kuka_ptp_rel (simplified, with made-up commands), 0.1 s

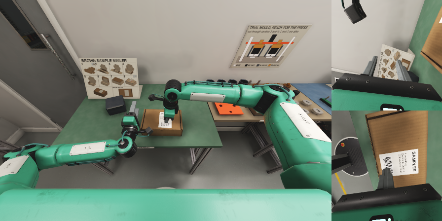R joints 82 24 -89 107 83 -82 -6, 505 -2 117, -1 13 -99, 100 -1 -1, 0. L joints 43 46 -81 134 -46 -83 -2, 531 159 196, 100 -1 9, 9 -1 -100, 50. Torso joints 685. Base. Head 0 48. Camera 134 2 614, 67 0 -75, 0 -100 0

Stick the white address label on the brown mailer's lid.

R: PTP_REL {A1 -0.81, A2 -0.21, A3 -0.56, A4 -0.42, A5 -0.95, A6 0.64, A7 -0.10}
L: PTP_REL {A1 0.00, A2 0.12, A3 0.02, A4 0.00, A5 0.01, A6 0.08, A7 0.10}
